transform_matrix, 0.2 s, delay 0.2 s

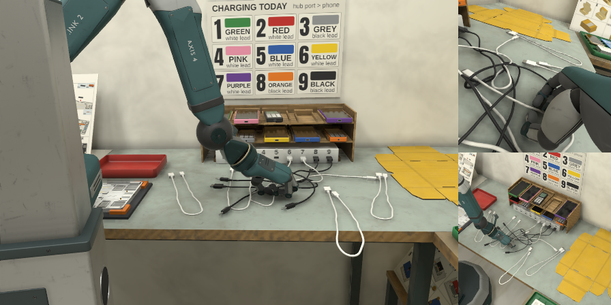R 154 -490 817, 40 -18 -90, -39 -92 0, 3, tips 18 34 106, 18 60 108, 6 43 74. Base. Camera -654 -263 1178, 95 -14 -29, -15 -99 -3
matrix: 0.826 -0.393 0.403 0.154 -0.352 -0.919 -0.176 -0.490 0.440 0.003 -0.898 0.817; gripper: 0.003; thumb: 0.018 0.034 0.106; index: 0.018 0.060 0.108; middle: 0.006 0.043 0.074
base: 0.000 0.000 0.000

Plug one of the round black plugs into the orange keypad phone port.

matrix: 0.827 -0.389 0.406 0.158 -0.348 -0.921 -0.174 -0.491 0.442 0.002 -0.897 0.817; gripper: 0.002; thumb: 0.018 0.036 0.106; index: 0.018 0.057 0.108
